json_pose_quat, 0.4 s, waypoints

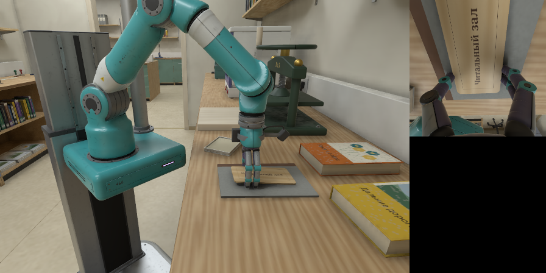R 420 189 20, 0 0 -100, 73 -68 0, 76, tips 0 -46 123, 10 44 124, -10 44 124. Camera 727 -253 317, -68 65 -35, 69 72 -1
{"arm": {"position": [0.420, 0.189, 0.020], "rotation": [0.002, 0.918, 0.397, 0.000], "gripper": 0.076, "thumb": [0.000, -0.046, 0.123], "index": [0.010, 0.044, 0.124], "middle": [-0.010, 0.044, 0.124]}}

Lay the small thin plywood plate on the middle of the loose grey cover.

{"arm": {"position": [0.420, 0.189, 0.019], "gripper": 0.083, "thumb": [0.000, -0.050, 0.122], "index": [0.010, 0.049, 0.124], "middle": [-0.010, 0.049, 0.123]}}
